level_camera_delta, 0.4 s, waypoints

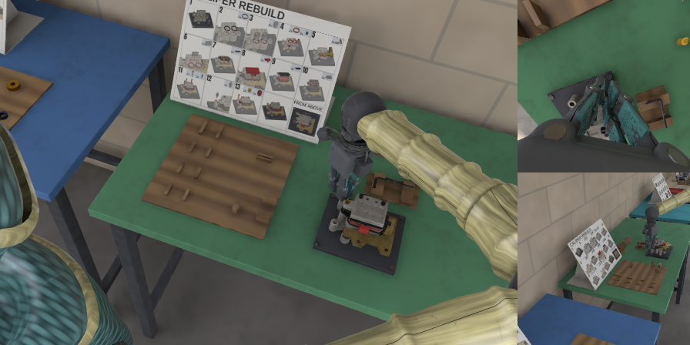R 246 896 676, 1 100 -1, 83 0 56, 9. Base. Camera 971, 5 78 62, 100 -7 0

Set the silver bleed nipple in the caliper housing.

R501504500500500500491 B500500500
